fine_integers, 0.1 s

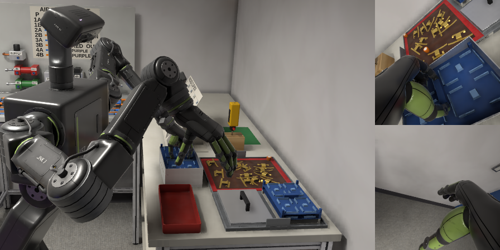R 462 -170 363, 0 0 -100, 100 0 0, 96, tips 15 -12 123, 21 106 124, 4 106 125, -13 107 122, -28 104 102. L 248 487 83, -1 -2 -100, -92 -39 2, 31, tips 15 -15 124, 15 -76 125, 6 -45 62, -10 -43 56, -22 -42 51. Base. Camera 612 -1026 754, -21 92 -33, 97 24 5
46191,-16955,36280,-22201,-22205,41,9600,1499,-1197,12309,2111,10564,12424,397,10618,12530,-1253,10668,12163,-2814,10436,10223,24832,48651,8323,25925,-17268,3,3055,1540,-1496,12412,1471,-7632,12532,617,-4470,6249,-1005,-4325,5560,-2198,-4193,5099,0,0,0

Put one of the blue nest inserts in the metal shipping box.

46067,-16918,36347,-22214,-22214,32,9600,1493,-1193,12310,2112,10562,12425,393,10616,12531,-1256,10666,12164,-2816,10434,10224,24739,48515,8094,26087,-17366,80,1504,1465,-3289,12208,1716,-5935,12198,617,-4421,6274,-1036,-4268,5566,-2158,-4197,5115,-1,1,-3
